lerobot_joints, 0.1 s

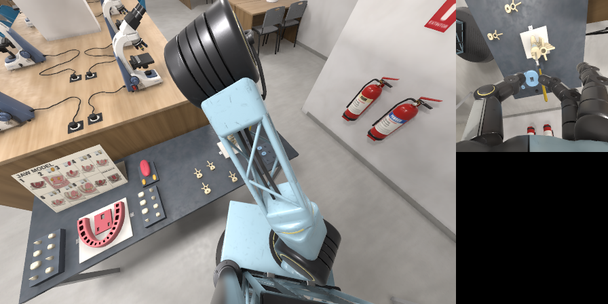R joints -61 39 -53 97 34 62 -23, 678 277 411, 0 -1 -100, 94 35 0, 23, tips 0 -24 175, 30 94 176, 0 22 178, -30 95 176. Torso joints 580. Camera 9 215 998, 54 9 -84, 16 -99 0
{"j1.pos": -60.9, "j2.pos": 39.0, "j3.pos": -52.9, "j4.pos": 96.6, "j5.pos": 33.8, "j6.pos": 62.1, "j7.pos": -22.9, "grip.pos": 15, "thumb_x.pos": 0.0, "thumb_y.pos": -24.5, "thumb_z.pos": 175.3, "index_x.pos": 30.3, "index_y.pos": 94.5, "index_z.pos": 176.5, "middle_x.pos": 0.0, "middle_y.pos": 22.1, "middle_z.pos": 177.6, "ring_x.pos": -30.3, "ring_y.pos": 94.8, "ring_z.pos": 176.0, "t1.pos": 579.7}

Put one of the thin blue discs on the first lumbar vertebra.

{"j1.pos": -61.1, "j2.pos": 40.1, "j3.pos": -52.0, "j4.pos": 95.0, "j5.pos": 34.7, "j6.pos": 62.5, "j7.pos": -23.1, "grip.pos": 6, "thumb_x.pos": 0.0, "thumb_y.pos": -12.4, "thumb_z.pos": 170.9, "index_x.pos": 30.3, "index_y.pos": 94.9, "index_z.pos": 176.4, "middle_x.pos": 0.0, "middle_y.pos": 2.7, "middle_z.pos": 170.3, "ring_x.pos": -30.3, "ring_y.pos": 94.5, "ring_z.pos": 176.2, "t1.pos": 580.2}
